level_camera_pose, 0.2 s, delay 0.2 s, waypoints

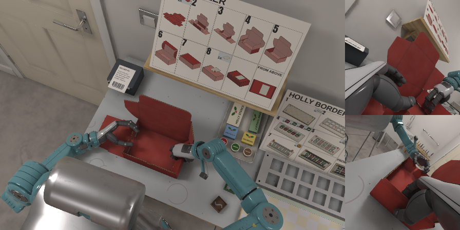R 39 1384 395, 0 100 0, -93 0 38, 20, tips 16 32 123, 22 67 125, 4 67 125. L -154 1346 469, 93 10 -36, -38 19 -91, 41, tips 20 -22 125, 21 -76 125, 5 -79 125. Base. Camera 2281, 0 92 39, 100 0 0
R510846349500600500407500538020t500500500i500500500m500500500 L462837367593510464462519409041t500500500i500500500m500500500 B500500500

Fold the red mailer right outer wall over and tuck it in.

R510846349499600501408499538005t502522492i499481494m501491497 L462837367593510464462519409044t496504499i500500501m500501500
